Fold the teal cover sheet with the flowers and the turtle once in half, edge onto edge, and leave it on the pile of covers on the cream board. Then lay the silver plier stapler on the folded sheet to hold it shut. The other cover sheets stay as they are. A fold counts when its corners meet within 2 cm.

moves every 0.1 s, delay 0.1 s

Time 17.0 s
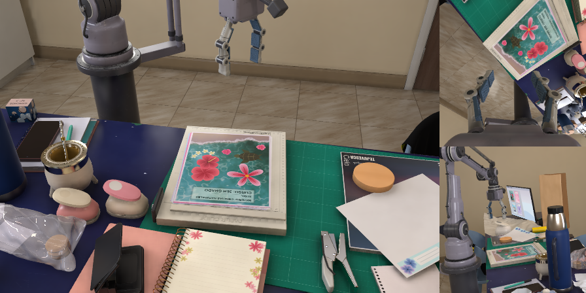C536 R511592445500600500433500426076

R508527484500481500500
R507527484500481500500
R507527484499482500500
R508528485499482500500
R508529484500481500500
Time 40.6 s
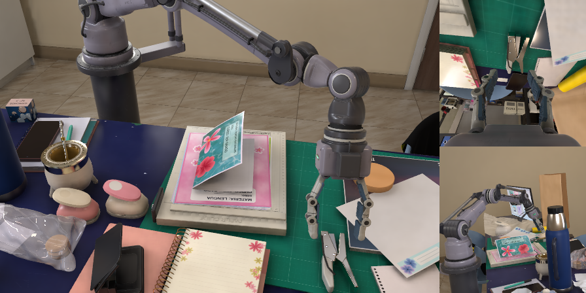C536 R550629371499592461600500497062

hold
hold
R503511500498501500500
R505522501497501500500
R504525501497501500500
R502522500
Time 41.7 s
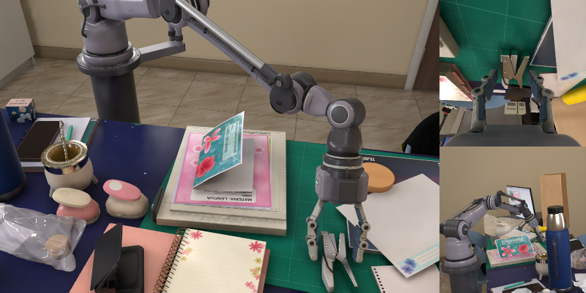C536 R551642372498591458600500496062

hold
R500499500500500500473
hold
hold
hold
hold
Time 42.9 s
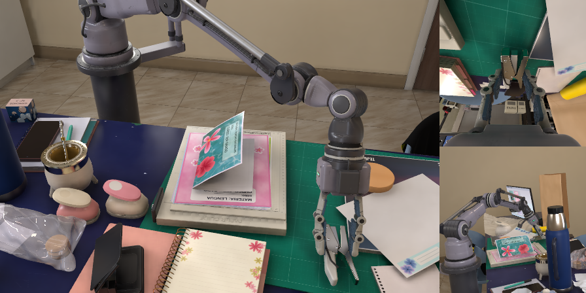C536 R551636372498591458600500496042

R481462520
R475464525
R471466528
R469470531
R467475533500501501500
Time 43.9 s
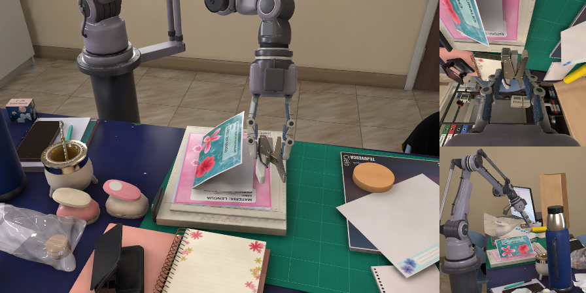C536 R518608403498590457600500495042

R463500537
R462500537
R463500537
R466502536500501501500
R471506534
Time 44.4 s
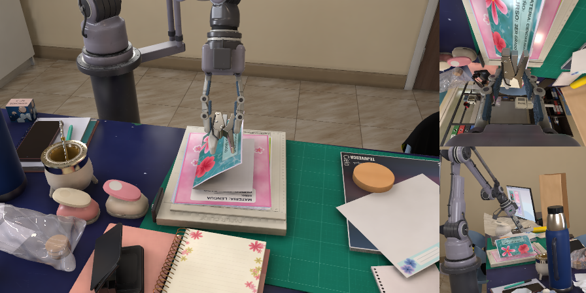C536 R500608421498591458600499494042

R484512525
R502518512
R511516503
R508508500
hold
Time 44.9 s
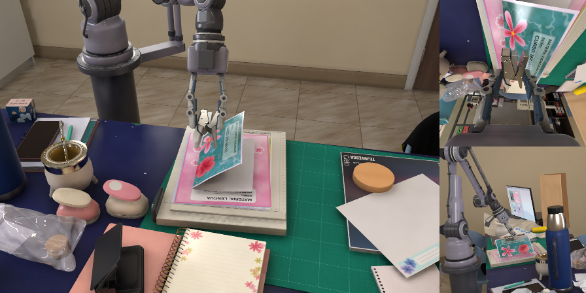C536 R494615431497590457600500494042

hold
hold
R508507499
R516516498
R519521498
R516523499
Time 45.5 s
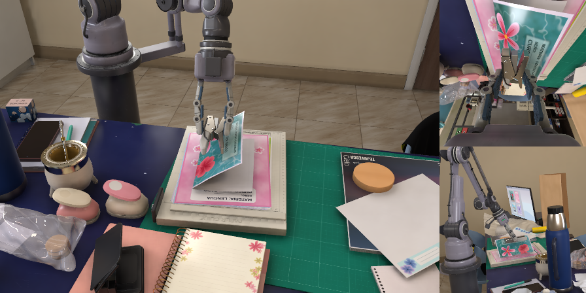C536 R498619431497590457600500494042

R513525500
R510525500
R507522499
R504519499
R501514500
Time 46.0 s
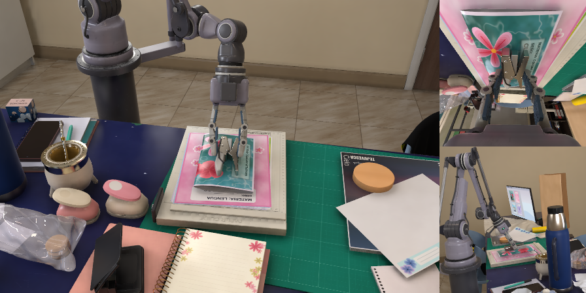C536 R504632431497590457600500494042

R500509501
R500505501
hold
hold
hold
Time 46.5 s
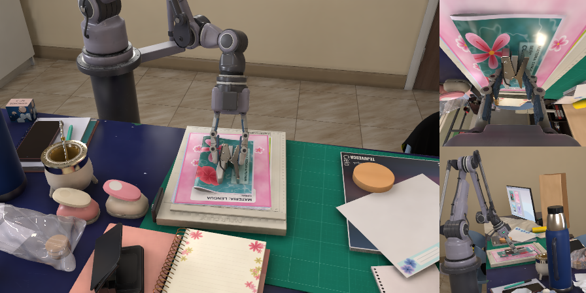C536 R505636431497590457600500494042

hold
R500503500501500499512
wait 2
R500500500
R500494500
R500486500
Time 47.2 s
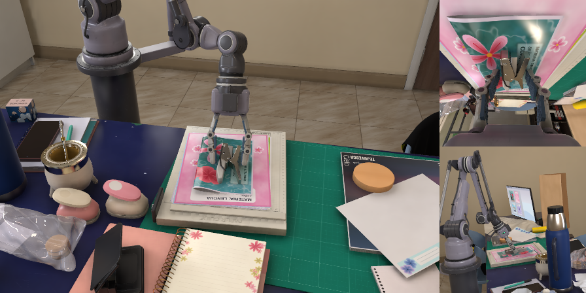C536 R505636431498590457600500494054

R499476500
R500468500
R500462500
R500457500
R500456500
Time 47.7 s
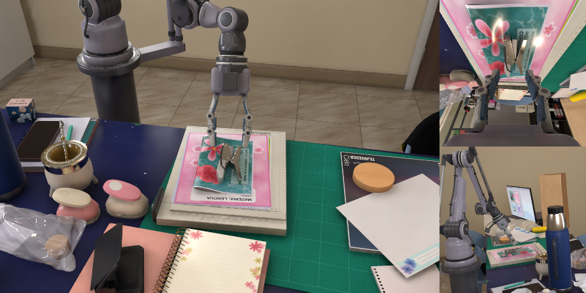C536 R505620431497591458600500494054

R500459500
R500470500
R500486500
hold
hold
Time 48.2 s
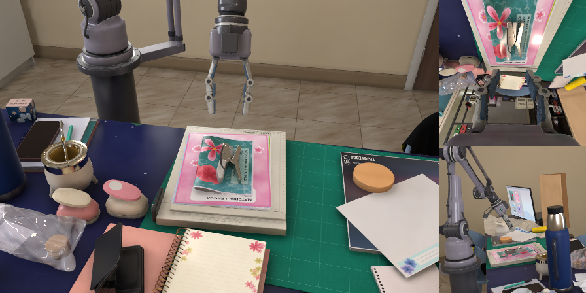C536 R505605431498591458600500494054

hold
hold
hold
hold
hold
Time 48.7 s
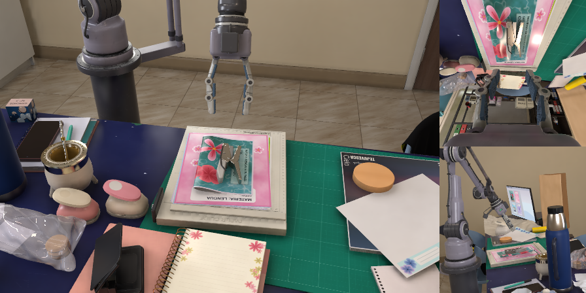C536 R505605431498590458600500494054

hold
hold
hold
hold
hold
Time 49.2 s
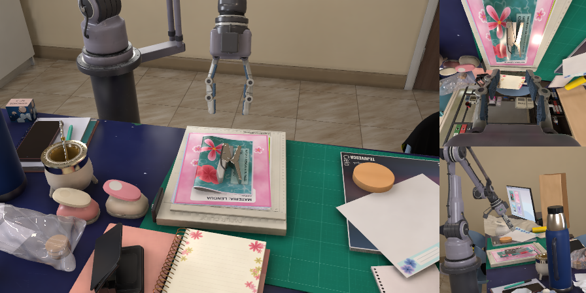C536 R505605431498590457600500494054

done
